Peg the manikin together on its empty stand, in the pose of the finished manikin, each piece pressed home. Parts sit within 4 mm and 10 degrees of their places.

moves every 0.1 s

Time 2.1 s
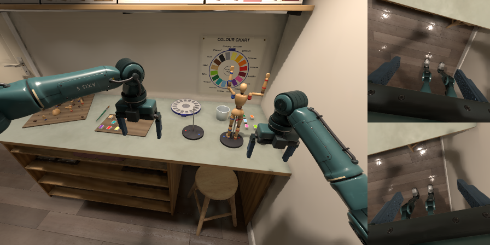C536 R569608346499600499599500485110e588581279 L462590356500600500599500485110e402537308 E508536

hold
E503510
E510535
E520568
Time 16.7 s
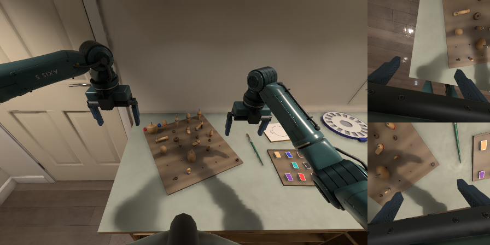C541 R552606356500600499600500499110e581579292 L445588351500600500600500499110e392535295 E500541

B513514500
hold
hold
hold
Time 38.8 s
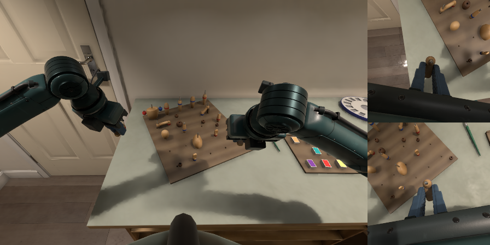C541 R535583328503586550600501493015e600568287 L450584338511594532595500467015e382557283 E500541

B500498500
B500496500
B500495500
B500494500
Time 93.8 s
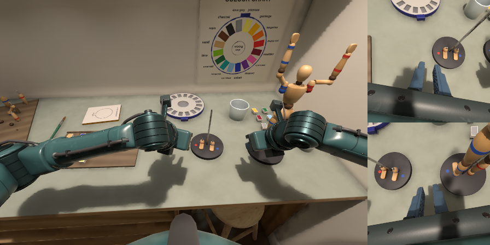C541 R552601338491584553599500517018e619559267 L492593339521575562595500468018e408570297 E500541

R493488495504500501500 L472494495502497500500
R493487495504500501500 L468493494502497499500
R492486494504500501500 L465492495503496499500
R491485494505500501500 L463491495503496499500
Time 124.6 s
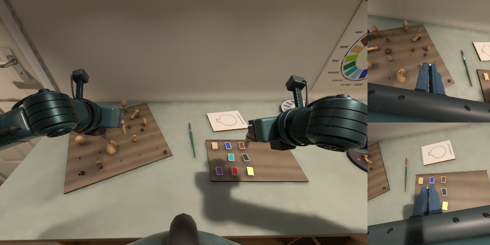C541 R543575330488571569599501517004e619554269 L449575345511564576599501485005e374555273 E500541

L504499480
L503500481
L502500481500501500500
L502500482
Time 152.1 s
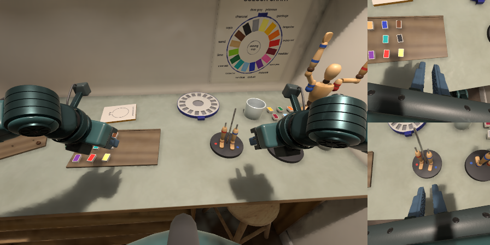C541 R546582325490582556599500517015e621553269 L448582325513587548596500473016e372548271 E500541

B501521501
B501523501
B501525501
B501526501
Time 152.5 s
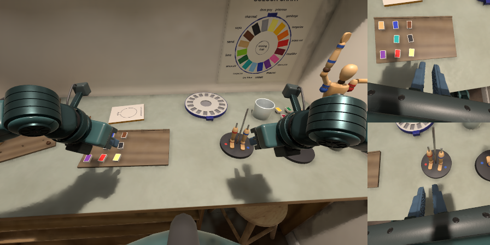C541 R546582325490582556599500517015e621553269 L448582325513587548596500473016e373548271 E500541

B502527501
B502528501
B502530501
B501531501
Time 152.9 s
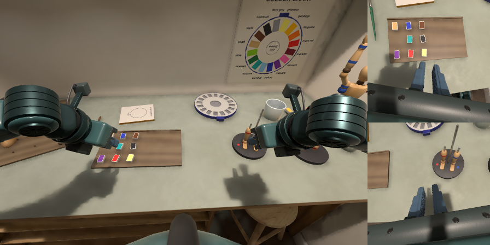C541 R546582325490582556599500517015e620553269 L448582325513587548596500473016e371548271 E500541

B501532501
B501533501
B502535501
B502536502
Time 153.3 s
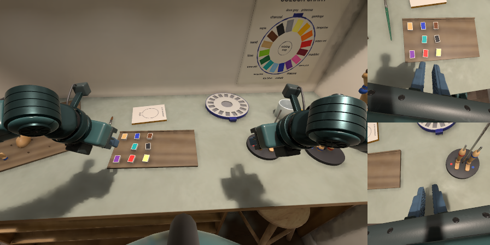C541 R546582325490582556599500517015e622553269 L448582325513587548596500473016e373548271 E500541

B502537502
B502537502
B502538501
B502539501
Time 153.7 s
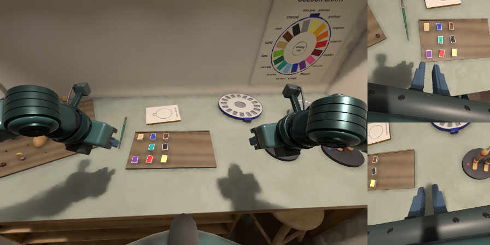C541 R546582325490582556599500517015e622553269 L448582325513587548596500473016e373548271 E500541

B502540501
B502540502
B502541502
B502541502
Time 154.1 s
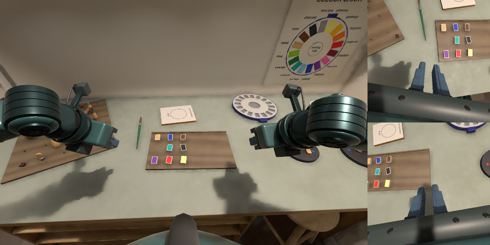C541 R546582325490582556599500517015e622553269 L448582325513587548596500473016e373548271 E500541

B502542501
B502542501
B502542501
B502542502
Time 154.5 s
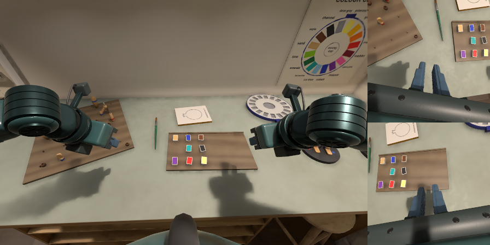C541 R546582325490582556599500517015e622553269 L448582325513587548596500473016e374548271 E500541

B502542502
B502542502
B502543502
B502543502
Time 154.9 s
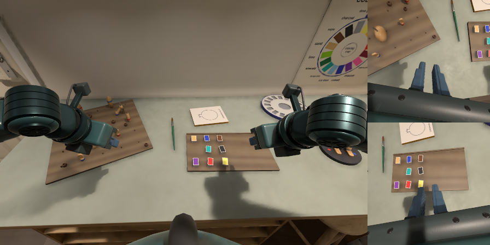C541 R546582325490582556599500517015e622553269 L448582325513587548596500473016e374548271 E500541

B502542501
B502541501
B502541501
B502541502
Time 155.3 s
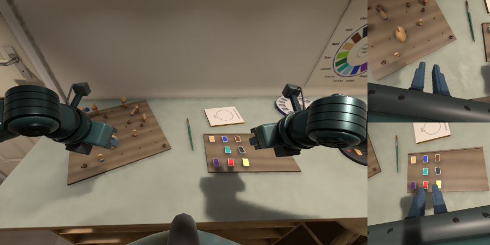C541 R546582325490582556599500517015e622553269 L448582325513587548596500473016e373548271 E500541

B502541502
B502540502
B502539501
B501538501
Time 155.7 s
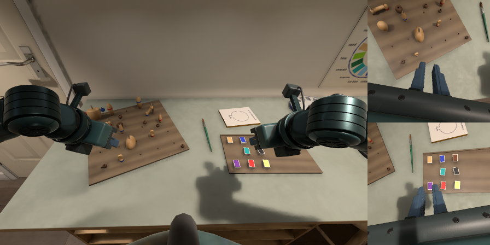C541 R546582325490582556599500517015e622553269 L448582325513587548596500473016e373548271 E500541

B501538501
B502537502
B502536502
B502535502
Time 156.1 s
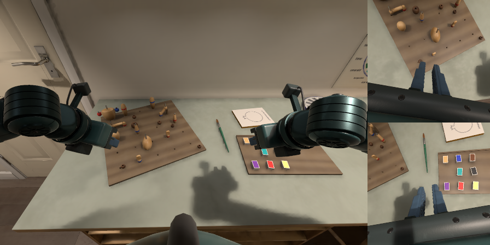C541 R546582325490582556599500517015e622553268 L448582325513587548596500473016e373548271 E500541

B502534501
B502532501
B501531501
B501530501
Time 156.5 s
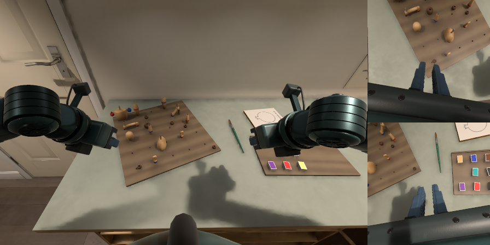C541 R546582325490582556599500517015e621553269 L448582325513587548596500473016e373548271 E500541

B501529501
B501528501
B501526501
B502525501
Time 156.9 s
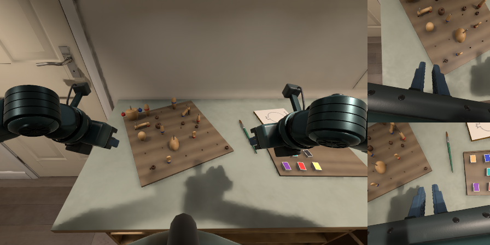C541 R546582325490582556599500517015e621553269 L448582325513587548596500473016e373548271 E500541

B502523501
B501522501
B501520501
B501518501
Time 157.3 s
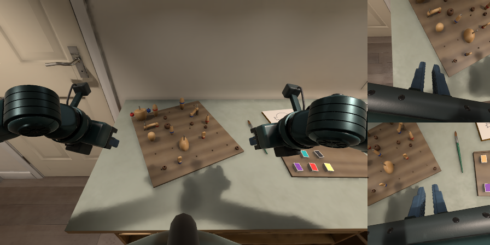C541 R546582326490582556599500517015e621553269 L448582325513587548596500473016e372548271 E500541

B501517500
B500515500
B500514501
B501512501
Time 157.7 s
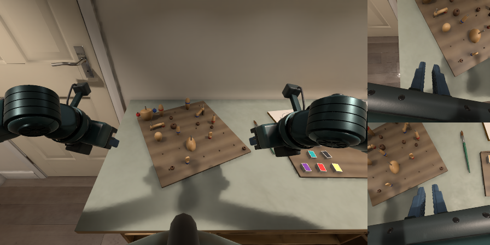C541 R546582325490582556599500517015e620553269 L448582325513587548596500473016e372548271 E500541

B501510500
B500508500
B500506500
B500505500
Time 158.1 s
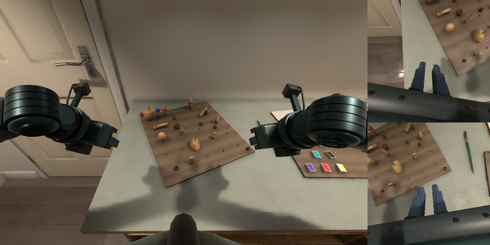C541 R546582326490582556599500517015e620553269 L448582325513587548596500473016e372548271 E500541

hold
hold
hold
hold
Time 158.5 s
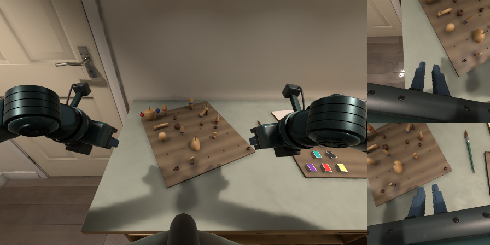C541 R546582325490582556599500517015e620553269 L448582325513587548596500473016e371548271 E500541

hold
L504502507500500500513
L509503514
L511505518
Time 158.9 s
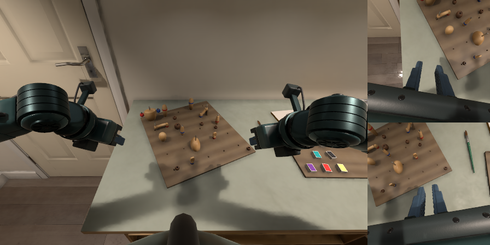C541 R546582325490582556599500517015e620553269 L451583329513587548596500473029e373549274 E500541

L510505518
L510505519
L511505521
L513506522500501500500
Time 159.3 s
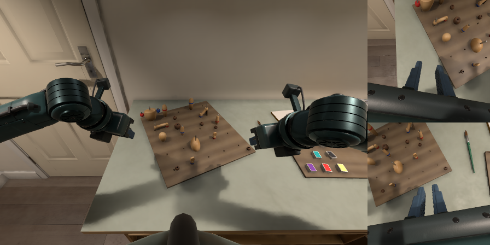C541 R546582325490582556599500517015e620553269 L455585336513587548596500473029e378552281 E500541

L513506523
L514506525
L514506526
L515506527
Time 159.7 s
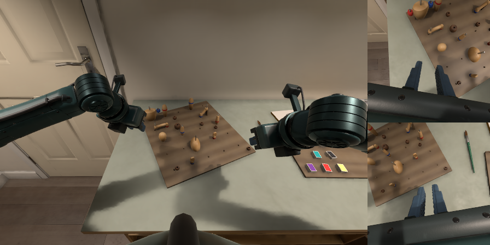C541 R546582325490582556599500517015e620553269 L461588348513587547596500473029e385554288 E500541

L514505528
L515506530501501500500
L516507531e521500516
L517508532
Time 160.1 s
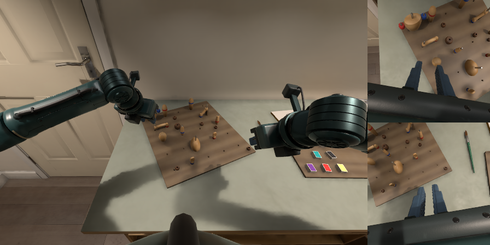C541 R546582325490582556599500517015e620553269 L468591361514587548596500472029e394556295 E500541

L519508533
L520509533
L520508533500501500500
L519507532
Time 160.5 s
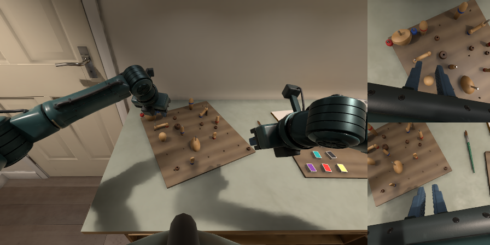C541 R546582325490582556599500517015e620553269 L476595374514587547596500471029e407556302 E500541

L518507531
L517507530
L516507528
L514510525
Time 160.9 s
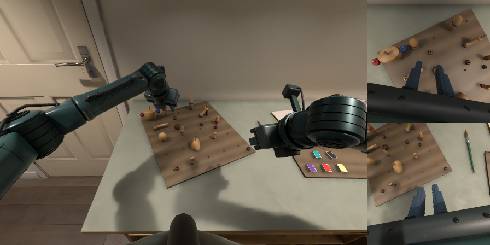C541 R546582325490582556599500517015e620553269 L483598387514587547596501471029e420556307 E500541

L513513523501501499500
L510516520
L507518517
L505521514
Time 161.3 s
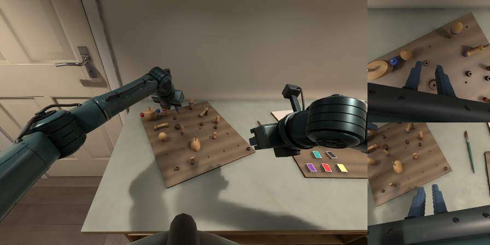C541 R546582325490582556599500517015e620553269 L487605395515587547595500470029e431557308 E500541

L503522511
L502523508
L501522506
L501521503
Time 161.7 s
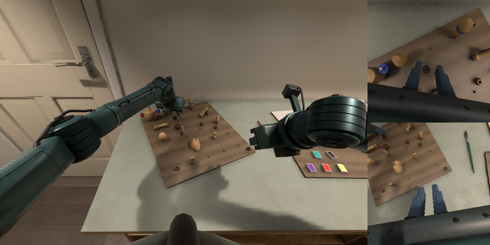C541 R546582325490582556599500517015e620553269 L488615398515587547595500470029e439560308 E500541

L501518501
L501511500
hold
hold
hold
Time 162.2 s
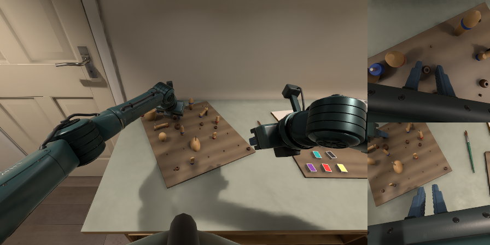C541 R546582325490582556599500517015e620553269 L488619398515587548595500470029e441562307 E500541

L498501501
L497502501
L497504501
L498505500
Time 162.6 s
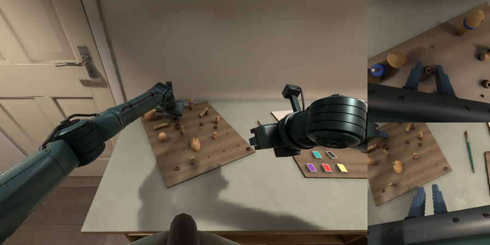C541 R546582325490582556599500517015e620553269 L487619398515587548595500470029e441562307 E500541

hold
L501501500
hold
hold
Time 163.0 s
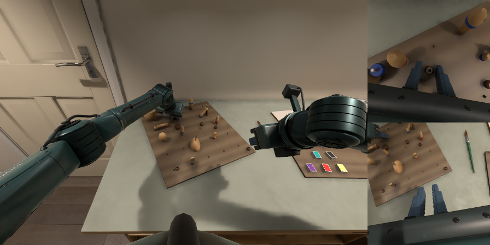C541 R546582325490582556599500517015e620553269 L487620398515587548595500470029e441563307 E500541

hold
L500501500500500500472
hold
hold
hold
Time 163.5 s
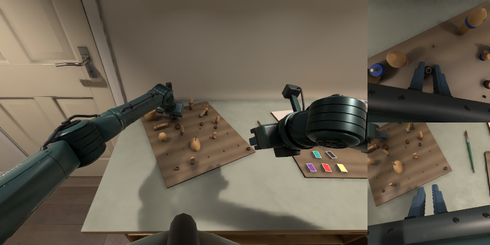C541 R546582325490582556599500517015e620553269 L487620398515587548595500470018e441563307 E500541

hold
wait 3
R498500507500500500513 L500493500
R497500514 L501484500
R496501517 L501478501e494487504
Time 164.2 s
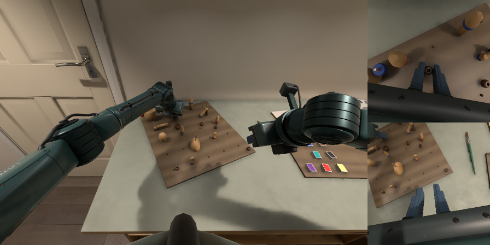C541 R545582328490582556599500517025e619554270 L488617398515587548595500470018e440562307 E500541

R496501517499500500500 L500478501e494487504
R494502517 L499476500
R492503518498500499500 L499476499
R491504518497499499500 L498474497
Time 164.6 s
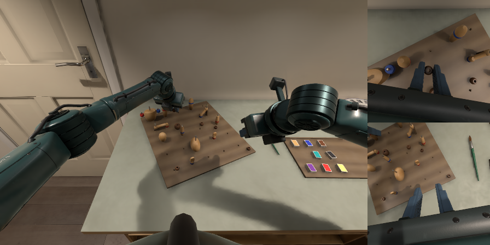C541 R543583336491583554599500517028e615556276 L487607398515586548595500470018e437557309 E500541

R490505518497499499500 L497475494
R489506519497500500500 L495478489
R489507520497500500500 L491482483
R489507521496499499500 L488487477
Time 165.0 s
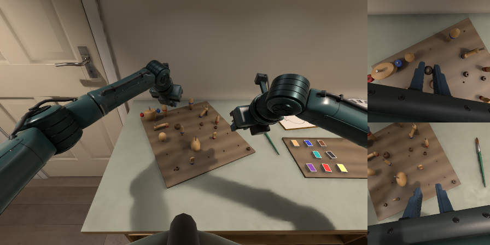C541 R539585343491586551598500518028e608558283 L486599395515586548595500470018e428555309 E500541

R488507521496499499500 L487491473499499500500
R486508523496499499500 L485494470e466500492
R485509526496499499500 L484495469
R485509526496499499500 L482495468
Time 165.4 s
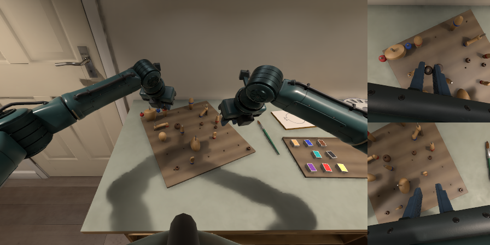C541 R533589354492589544598500519028e600559291 L479594381514587548596500471018e414555305 E500541

R486510525496499499500 L481495467
R487510525495500499500 L481495466
R487509526495500499500 L482495465
R486508526496499499500e475494515 L483494467499499500500
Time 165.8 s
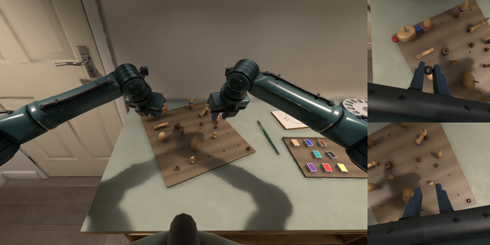C541 R527593364493593537598500520028e589559298 L471592367514587548596500471018e400556299 E500541

R486508525496499499500 L483493468
R487508525496499500500 L484493469
R486510525496499500500 L485494469
R487511524497499499500 L486494470
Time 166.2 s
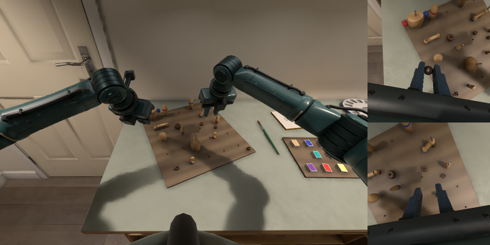C541 R522596374493595532598500521028e577557304 L465589356514587548596500472018e390555292 E500541

R489513522497500499500 L486495471e480494484
R492515518 L486495472500499500500e481493484
R493517515499500500500 L486495474
R495520512 L486495476
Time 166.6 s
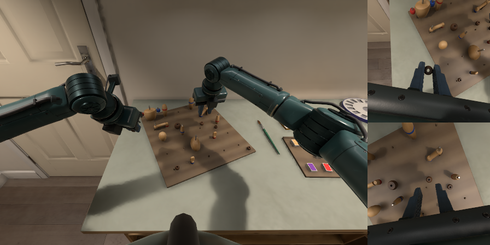C541 R517603383493596527598501522028e566556307 L458586342514586548596500473018e382552285 E500541

R497522510 L487496477
R499522507 L488496478
R498520505 L489495478
R499519504 L489495479
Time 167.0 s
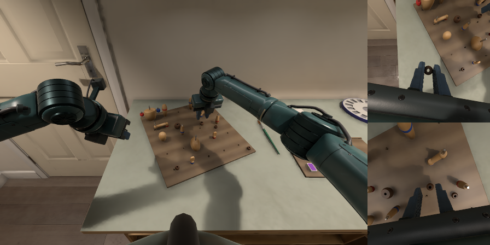C541 R516612386493596527598501522028e560559307 L453584333514587548596500473018e376551278 E500541

R500517503 L490496480
R501517501 L491496482499499500500
R501516501 L492497483
R500510500 L495498489
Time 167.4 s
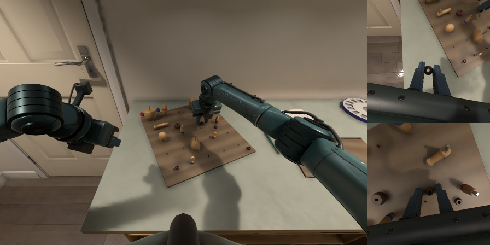C541 R517619387493596527598500522028e558562306 L449582325513587548596500474018e371549272 E500541

hold
R500500500
hold
hold
